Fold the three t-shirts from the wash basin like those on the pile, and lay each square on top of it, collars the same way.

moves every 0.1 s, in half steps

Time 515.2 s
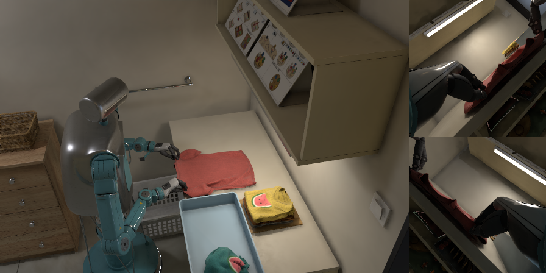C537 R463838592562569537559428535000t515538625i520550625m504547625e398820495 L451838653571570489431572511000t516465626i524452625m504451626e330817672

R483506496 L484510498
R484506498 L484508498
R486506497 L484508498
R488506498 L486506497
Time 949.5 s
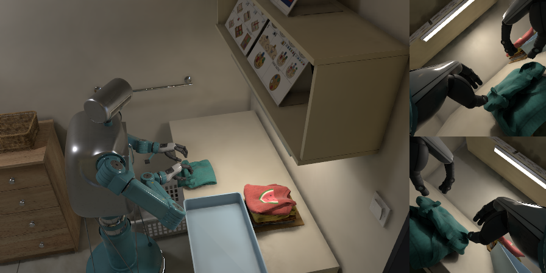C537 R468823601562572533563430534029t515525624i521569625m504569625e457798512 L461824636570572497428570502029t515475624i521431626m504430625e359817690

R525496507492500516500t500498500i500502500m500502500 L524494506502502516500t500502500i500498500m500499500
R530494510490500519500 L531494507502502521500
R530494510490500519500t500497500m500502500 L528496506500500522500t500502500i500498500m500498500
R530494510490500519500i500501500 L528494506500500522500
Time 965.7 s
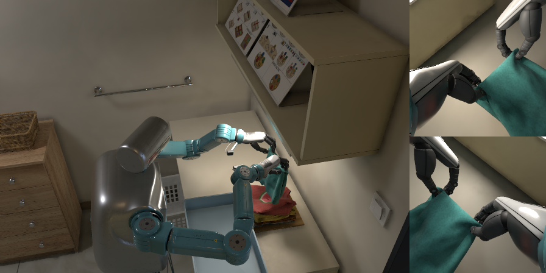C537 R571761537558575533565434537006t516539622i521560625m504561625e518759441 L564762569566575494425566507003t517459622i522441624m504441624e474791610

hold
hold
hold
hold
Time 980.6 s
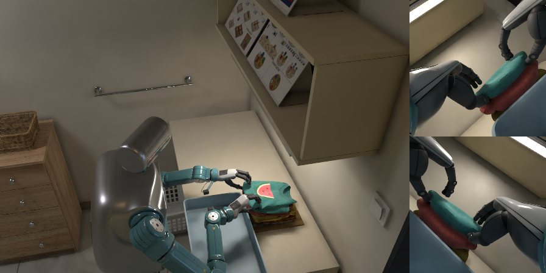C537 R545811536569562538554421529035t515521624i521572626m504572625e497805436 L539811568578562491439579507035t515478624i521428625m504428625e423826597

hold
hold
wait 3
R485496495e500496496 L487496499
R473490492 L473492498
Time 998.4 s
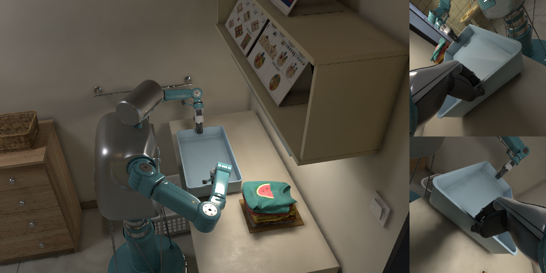C537 R504828583500600500482500598000t515543623i521554625m503555625e494777490 L482828701500600500482500598000t516457623i521446625m504445625e412776716

R539502506500498500500 L533504508
R536504505 L531504507
R535506505 L528508506
R529508503 L524510506t505469483m501514492
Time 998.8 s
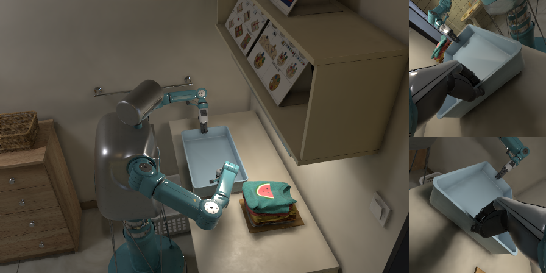C537 R512829585499600500481500598000t515543623i521554625m503555625e495778494 L489829702500600500482500598000t516457623i521446625m504445625e419780713

R518506501 L516506502
hold
hold
hold
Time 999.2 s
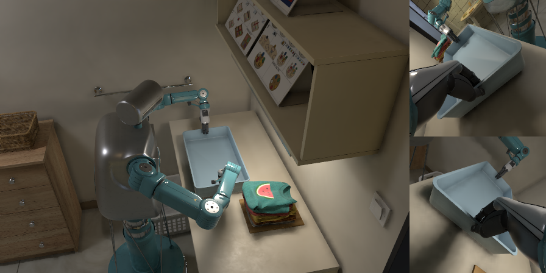C537 R513830585500600500481500598000t515543623i521554625m503555625e496778495 L491830703500600500482500598000t516457623i521446625m505445625e422781713

R501502497 L498502501
R501506497 L498506501
R501508497 L499508503
R499508498t503532482i498475486m502485492 L499506503
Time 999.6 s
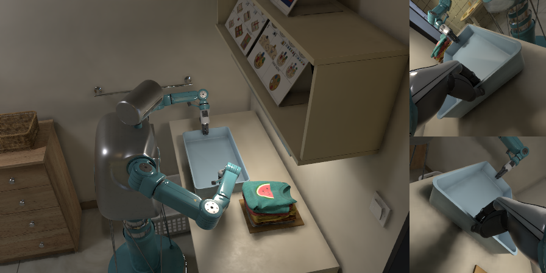C537 R513831585500600500481500598000t515543623i521554625m503555625e495779495 L491831703500600500482500598000t516457623i521446625m505445625e421782712

L499504503
hold
R501502497m500487493
hold
hold
R501504497
L499502503
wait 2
R500498500500500500500 L500500500
hold
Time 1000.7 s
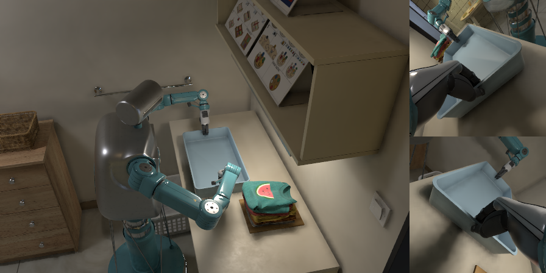C537 R513831585500600500481500598000t515543623i521554625m505555625e495779495 L490832703500600500482500598000t516457623i521446625m505445625e421782712

hold
R500500500
R500498500 L500498500
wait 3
R500500500t502523489i499482491m500491495 L500500500t503477489i498519491m500510495
Rt500507498i500495498m500497499 Lt501493498i499506498m500503499
Rt500499500i500501500m500501500 Lt500501500i500499500m500499500
Rt500499500i501501500m500501500 Lt500501500i499499500m500499500
Rt500499500i500502500m500502500 Lt500501500i500498500m500498500
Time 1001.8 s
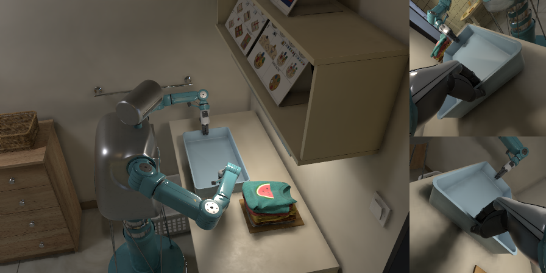C537 R513831585500600500481500598001t515540624i521556625m505556625e495779495 L491832703500600500482500598001t516460624i521444625m505444625e421782712

Rt500498500i500502500m500502500 Lt500502500i500498500m500498500
Rt500493500i500506500m500506500 Lt500507500i500494500m500493500
Rt501485500i500512500m500511500 Lt500515500i500488500m500488500
Rt501482500i500516500m500516500 Lt499518500i500484500m499484500
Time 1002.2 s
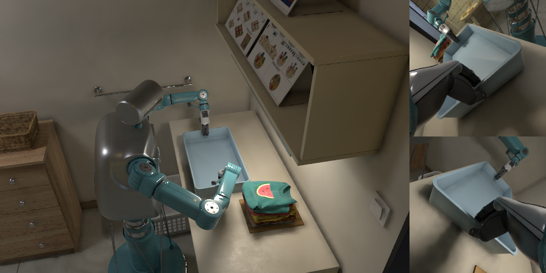C537 R513831585500600500481500598019t515531624i521565625m505565625e495779495 L491832703500600500482500598019t516469624i521436625m505435625e421782712

Rt500485500 Lt499514500
Rm499507500
hold
Lt500502500
hold
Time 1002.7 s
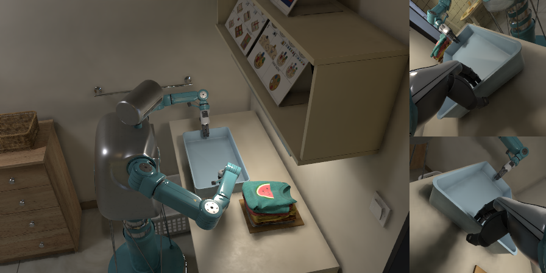C537 R513831585500600500481500598040t515519624i521574625m504574625e495779495 L491832703500600500482500598040t515480624i521426625m504425625e421782712

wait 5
L499502498
hold
hold
R500498500 L500496500
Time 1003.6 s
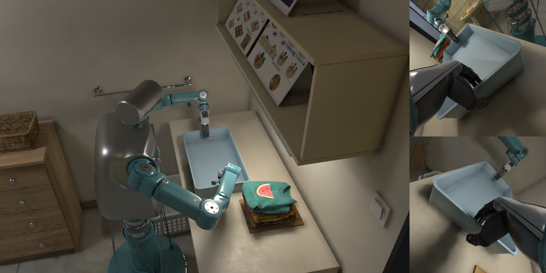C537 R513831585500600500481500598040t515519624i521574625m504574625e495779495 L490832702500600500482500598040t515481624i521426625m504425625e421782712

R499488498 L501484502
R499478496 L501472502
R497470497 L501464502
R497464499 L500462500
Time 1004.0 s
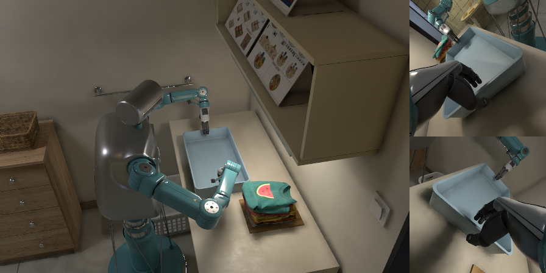C537 R513827584500600500481500598040t515519624i521574625m504574625e496777494 L490827703500600500482500598040t515481624i521426625m504425625e421781713

R500464500499500498500 L499462498
R497464499t500497500i500503500m500503500 L497464499500498500500t500503500i500497500m500497500
R494464496500504500500 L493464499500496500500i500496500
R489464494 L488464496500496500500i500497500
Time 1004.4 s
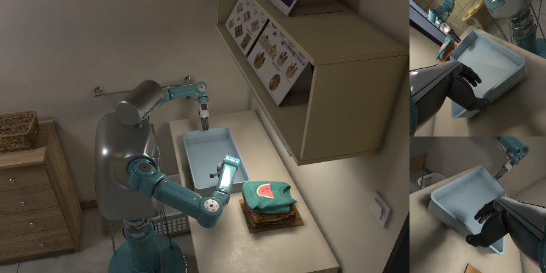C537 R512819584501600500483500598045t515517624i521577625m504577625e496774493 L490818702500600500480500598045t515483624i521423625m504423625e420778714

R486464493498506501500t500495500i500505500m500505500 L482464492500494500500t500505500i500495500m500496500
R484462493500506500500t500497500i500502500m500503500 L479466491500494500500t500503500i500498500m500498500
R483466490500506500500t500493500i500506500m500507500 L478468487498494501500t500507500i500494500m500494500
R481470486500504500500t500498500i500502500m500502500 L478470487498494501500t501502500i500498500m500498500
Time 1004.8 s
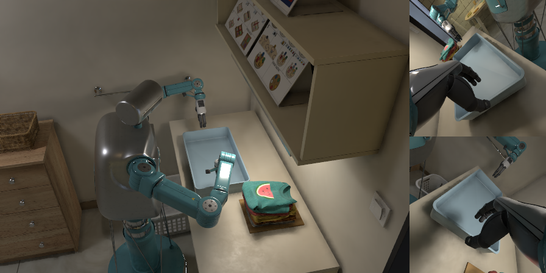C537 R509811582501600500487500599055t515512624i521581625m504582625e496771491 L485811700500600500476500597054t515488624i521419625m504419625e415774716

R480474482501506502500t501495500i500505500m500505500 L474472484498492501500t501505500i500495500m500495500
R476476477503508501500t501498500i500502500m500501500 L469478482497492499500t500502500i500498500m500498500
R472480474504508500500t500496500i500504500m500504500 L466480479497492499500t500505500i500496500m500495500
R472482473504508500500t500498500i500502500m500501500e478484461 L465482477496490500500t500502500i500499500m500498500
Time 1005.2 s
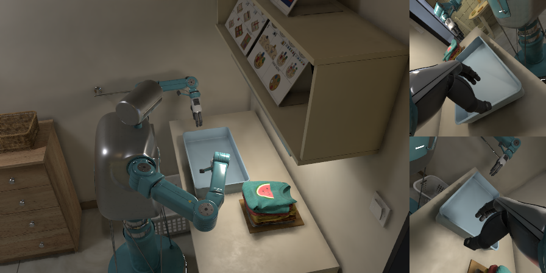C537 R503807577501600502492498600061t515509624i521585625m504585625e492768484 L479807696501600499470501595062t515492624i522415626m504415625e406766718

R472484473503508501500t500496500i500504500m500504500 L465482477496490500500t500504500i500496500m500496500
R472482473503508501500t500498500i500502500m500502500 L465482477496490500500t500502500i500498500m500498500
R472482473503508501500t500497500i500503500m500504500 L465480477495490498500t500503500i500496500m500497500
R472484473503508501500 L466482479495490498500
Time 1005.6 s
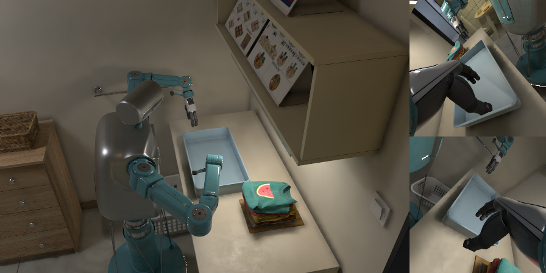C537 R498803572501600504498496600067t515506624i521588625m504588625e487765477 L471803691502600496463504593068t515494624i522412626m504412625e396750718

R482490483503504501500t500498500 L478490487
hold
hold
hold
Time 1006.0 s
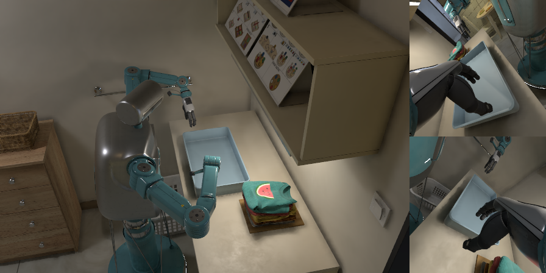C537 R496802570500600505499495600070t515505624i521589625m504590625e485765474 L470802690502600495461505592069t515495624i522410626m504411625e393743717

R499500498 L500498500
hold
hold
hold
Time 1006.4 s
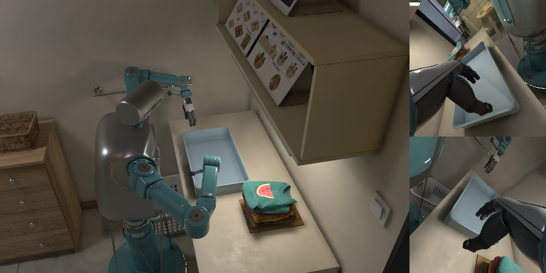C537 R496802570500600505499495600070t515505624i521589625m504590625e485765474 L470802690502600495461505592069t515495624i522410626m504411625e393743717

hold
hold
hold
hold
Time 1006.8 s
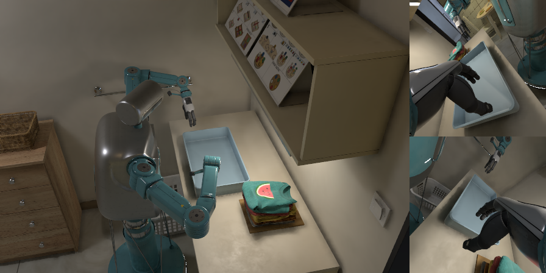C537 R496802570500600505499495600070t515505624i521589625m504590625e485765474 L470802690502600495461505592069t515495624i522410626m504411625e393743717

hold
hold
hold
hold
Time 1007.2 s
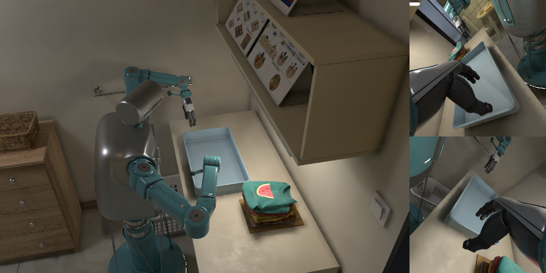C537 R496802570500600505499495600070t515505624i521589625m504590625e485765474 L470802690502600495461505592069t515495624i522410626m504411625e393743717

done
